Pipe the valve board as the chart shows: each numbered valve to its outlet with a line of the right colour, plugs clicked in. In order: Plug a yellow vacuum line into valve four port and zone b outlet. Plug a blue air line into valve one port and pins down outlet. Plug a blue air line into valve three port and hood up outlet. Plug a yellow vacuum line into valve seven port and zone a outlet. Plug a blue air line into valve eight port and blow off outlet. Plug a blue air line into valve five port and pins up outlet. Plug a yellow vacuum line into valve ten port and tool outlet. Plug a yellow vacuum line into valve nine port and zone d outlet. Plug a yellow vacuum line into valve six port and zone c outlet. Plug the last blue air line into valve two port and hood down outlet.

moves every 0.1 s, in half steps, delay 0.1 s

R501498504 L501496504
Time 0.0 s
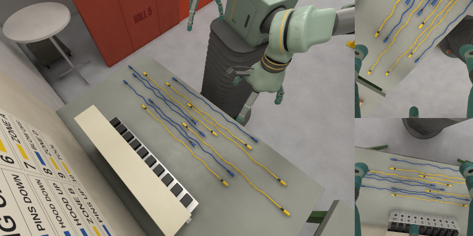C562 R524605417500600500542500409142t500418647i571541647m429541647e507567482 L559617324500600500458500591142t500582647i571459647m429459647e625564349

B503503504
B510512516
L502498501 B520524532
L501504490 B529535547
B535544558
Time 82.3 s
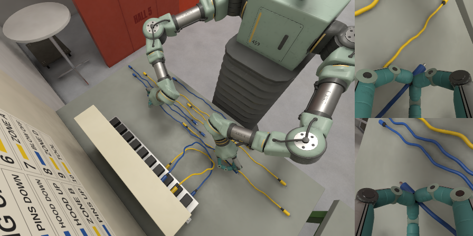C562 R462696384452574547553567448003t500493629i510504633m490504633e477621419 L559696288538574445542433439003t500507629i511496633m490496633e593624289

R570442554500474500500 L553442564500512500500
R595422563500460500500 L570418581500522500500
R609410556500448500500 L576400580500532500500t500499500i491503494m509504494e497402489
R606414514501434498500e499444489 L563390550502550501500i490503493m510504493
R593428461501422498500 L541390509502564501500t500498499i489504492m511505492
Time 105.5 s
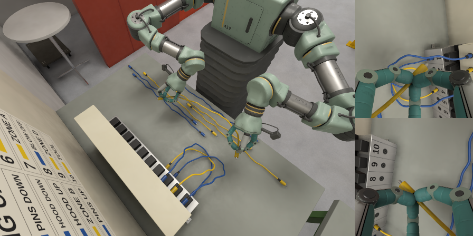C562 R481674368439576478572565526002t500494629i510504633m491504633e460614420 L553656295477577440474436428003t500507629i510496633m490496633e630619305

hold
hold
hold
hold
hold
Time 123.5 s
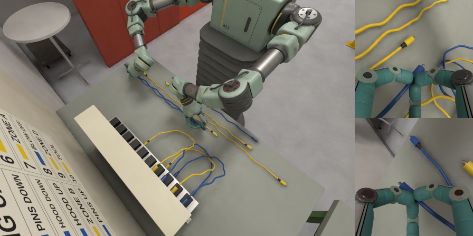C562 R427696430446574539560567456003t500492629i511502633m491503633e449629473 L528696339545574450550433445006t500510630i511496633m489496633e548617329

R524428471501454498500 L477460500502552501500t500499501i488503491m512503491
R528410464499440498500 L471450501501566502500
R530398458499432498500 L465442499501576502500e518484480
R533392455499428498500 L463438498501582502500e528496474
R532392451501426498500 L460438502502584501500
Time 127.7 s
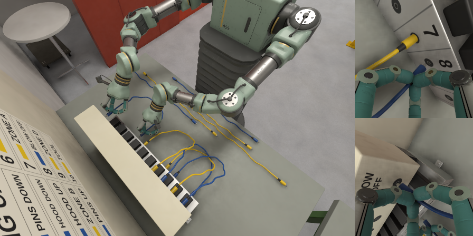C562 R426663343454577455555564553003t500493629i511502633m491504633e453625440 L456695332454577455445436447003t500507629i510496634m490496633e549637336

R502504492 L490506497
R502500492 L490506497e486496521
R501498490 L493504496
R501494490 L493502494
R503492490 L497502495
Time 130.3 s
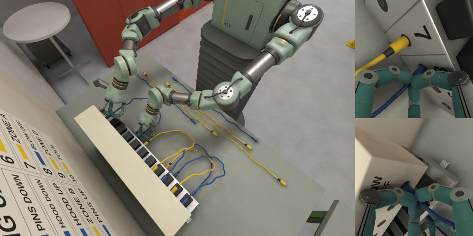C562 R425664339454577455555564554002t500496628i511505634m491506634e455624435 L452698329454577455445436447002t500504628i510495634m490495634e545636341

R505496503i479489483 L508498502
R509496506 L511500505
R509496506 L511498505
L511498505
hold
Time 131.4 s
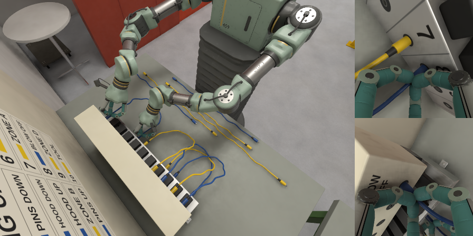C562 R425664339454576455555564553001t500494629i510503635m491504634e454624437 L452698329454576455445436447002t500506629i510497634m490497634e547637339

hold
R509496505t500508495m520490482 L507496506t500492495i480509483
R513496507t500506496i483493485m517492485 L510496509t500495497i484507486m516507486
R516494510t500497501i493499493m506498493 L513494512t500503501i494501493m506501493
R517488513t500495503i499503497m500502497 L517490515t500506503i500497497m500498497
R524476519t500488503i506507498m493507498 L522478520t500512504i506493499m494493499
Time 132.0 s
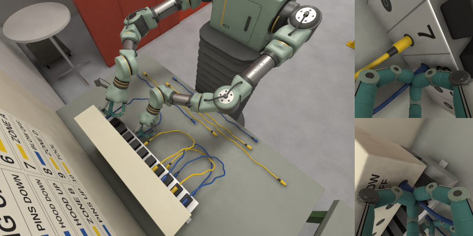C562 R426664340454576455555565553002t500493630i510502635m491503634e454624437 L453698329454576455445436447002t500507629i510497634m490497634e547637339

R526464526t500488503i507508499m492508499 L527466524t500512503i507492500m493493500
R529458547t500493501m493505500 L543452534t500507501i506495501
R532458573t500499500i502502500m497501501 L560444545t500502500i502499500m498499500
R542458608m500500501 L581430563t500499500
R555460635 L596420573
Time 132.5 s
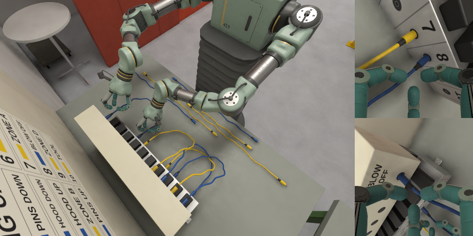C562 R430658347454576455554565553022t500481633i517510632m483510632e452622443 L459692335454576455445436447022t500519633i516490633m483490632e551636335

R566466650 L610410585500498500500e526478464
R567478654502502499500t500498500i501501500m499501500 L616412587500496500500t500502500i502499500m499499500e516472471
R546502653502512499500 L611432573500488500500
R520530652502522499500 L600462553501480498500
R491558649500530500500m499500500 L582490532501472498500
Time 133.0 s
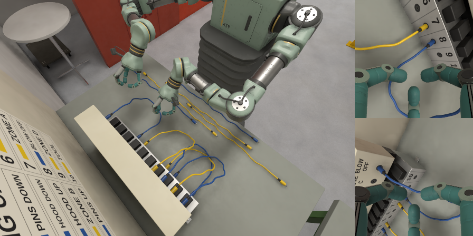C562 R441653375453576455555565553023t500480633i517510632m483510633e446618467 L479676351454576455446435446024t500520633i517490633m483490632e556632328

R476574645500536500500 L572508519501466498500
R471582641500538500500 L565518513498462499500
R471580639502542501500 L563520513498460499500e470462511
R469580639502548501500 L562524515498454499500e453438521
R469580639502558501500 L562526515498446499500
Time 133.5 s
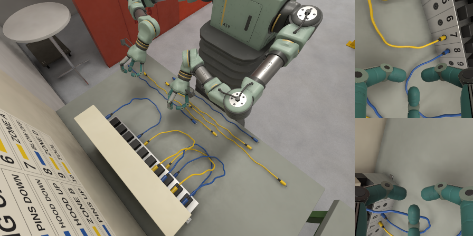C562 R436667404444576467566565538025t500480633i517510632m482510633e449622490 L494677355465576446459435436025t500521633i518489633m483490632e553629329

R470576627499568502500 L557530513498434499500
R474568613499578502500 L549530509498426499500
R477556593499584502500 L542530507498420499500
R481548580501586502500 L536530505500418500500e455474552
R484540568501586502500 L532530504500418500500e462486550
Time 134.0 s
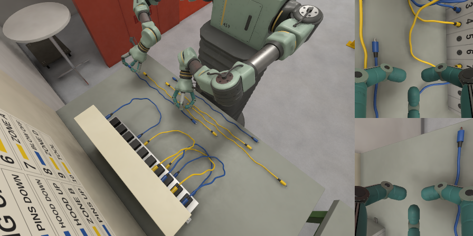C562 R430682429435576495576565505025t500480633i517511632m482510633e453626500 L505684358491575435489434425025t500521633i518489633m483490632e541615337

R484536562501586502500 L528530505500418500500e473498540
R485532556501586502500 L524528504498420499500e475504539
R484528554501586502500 L522526504498420499500e481514534
R486524546501580502500 L520524503498426499500e490520522
R490520539501570502500 L518520503498434499500e493520517
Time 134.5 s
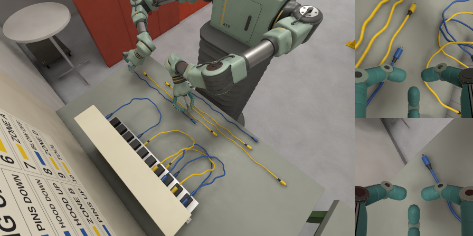C562 R426690443443575533565566463025t500480633i517511632m482510633e452630492 L511690358528575440531434432025t500521633i518489633m483490632e535614346

R495514528501554502500 L515516500500452500500
R499508518502538501500 L512510501500466500500
hold
R503500505500510500500
hold
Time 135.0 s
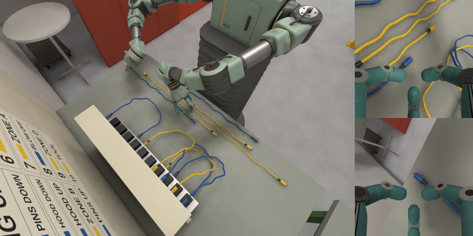C562 R424693449458574552547567442025t500480633i517511632m482510633e451629486 L514694359547574452551433446025t500521633i518489633m483490632e534616348

hold
R502496499
hold
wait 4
L514500504504496499500t500508500i507496500m492496500
R504498501500498500500 L527504507511492497500t500513503i514492506m485492506
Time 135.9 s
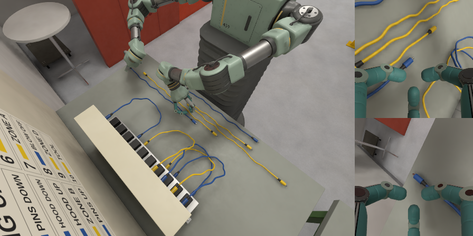C562 R424694449459574553546567442025t500480633i517511632m482510633e451629486 L514694359547574452552433447025t500521633i518489633m483490632e534616348

R504500501 L548510513520484493500t500516510i519489514m480489514
L564516517529480491500t500520513i517490512m483490512
R504500501500498500500 L565526519529480491500i511494507m489494507
R504500501 L554534516527484493500
R504502501 L528538505
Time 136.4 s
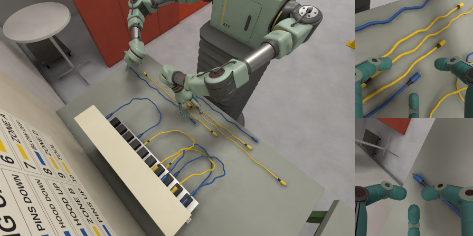C562 R424694450458574552547567442025t500480633i517511632m482510633e451630486 L522696362554578467554438443076t500546646i540477646m460477646e539618341

R503502503500498500500 L501534490
R503502503 L480524476
R503500503500498500500 L468510467e499526512
R503500503 L466496464e497512510
R504500501499498502500 L468484467t500496499i496502499m504501499
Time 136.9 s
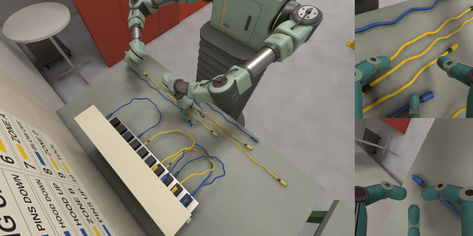C562 R424695450458575552548567443025t500480633i517511632m482510633e451630487 L523703360557578475555441441079t500548647i541476647m459477647e541624340

R502500501 L469470477491512504500t500490493i490506490m510505490
R502500501500496500500 L467460491481524507500t500488490i490506490m511506489
R503500503 L463464500474538512500t500488488i489506489m511506489
R503500503 L460476504470544513500t500490492i490506493m509505494
R503500503500498500500 L466488503474538512500t500493496i491505496m509505497
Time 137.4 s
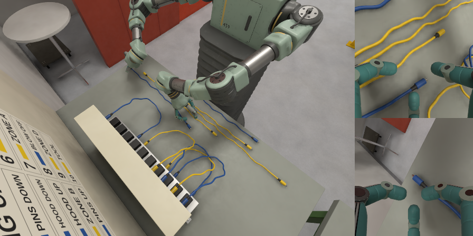C562 R424696450457575551549567444025t500480633i517511632m482510633e452631488 L515698356552578464551438440052t500534637i530483636m471484636e538621343

R504500501 L475494502481528507500m506503499
L488496499490516506500t500497500i495503500m505503500
Lt500495500
L502498499498504501500t500493500i497502500
Lt500495498i497502497m504502497
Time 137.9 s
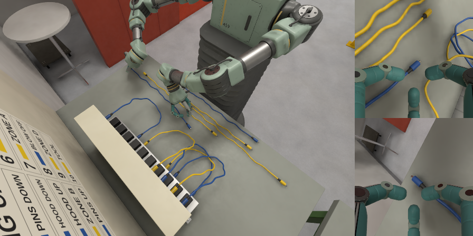C562 R424697450456575550549567444025t500480633i517511632m482510633e452631488 L509696356539575446543433439031t500525633i519489633m481489633e535620348

Lt500498500i499501500m501501500
Lt500499499i496503498m505503498
Lt500495497i491505495m509505495
R502498501 L502498499t500500501i501499501m499499501
R501504504499498502500 L504504493
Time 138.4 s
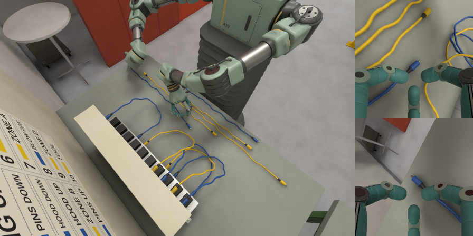C562 R424697451456575550549567444025t500480633i517511632m482510633e452631488 L509697356538574445543433439017t500519631i514492630m487492630e535620348

R498512508 L506514485500502500500
R492528514499494502500 L509530473500506500500t500501500
R487544519500494500500 L511544466500510500500
R484552521500494500500 L511552466500510500500m499500500e528564487
R487554517 L510554472e527562493
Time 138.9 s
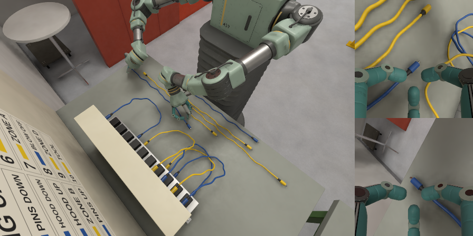C562 R423701452455574549550567445025t500480633i517511632m482510633e453634490 L510700352537574444541433438024t500520633i517490632m483490633e537623346

R491546510500496500500 L509548482
R496536507 L507538487
L506524493
R503510503
Rt500505500i497499501m504499500 Lt500495501i496501501m504501501
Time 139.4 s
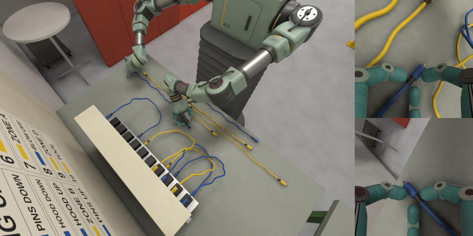C562 R420709454454575548551567446023t500480633i517509631m482508632e455638491 L511709348535574443539433437023t500521632i518492632m483492632e541632345

Lt500495500i496500501
Rt500505500i497500501m505500500 Lt500495500i496500501m505500501
Rt500504500i496500501m504500501 Lt500495500i495500501m505500501
Rt500504500i495501501m504500501 Li495499501m505500501
Rt500504500i495501501m504500501 Lt500496500i495499501m505500501
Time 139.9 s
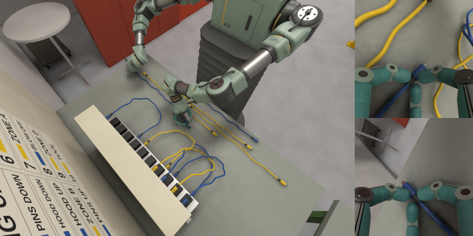C562 R420709454454575548552566446013t500486633i514505632m486505632e455638490 L511710348535575444539434437012t500514633i514496632m487496632e541633345

Rt500499500i495500501m505500501 Lt500501500i495500500m505500500
Ri499502500m505499500 Lt500501500i498498500m502498500
Rt500500499i499501500m501501500 Lt500498498i495500497m505500497
Rt500504498i495500497m504500497 Lt500495497i494500495m507501495
Rt500506497i491498495m507498495 Li493501495
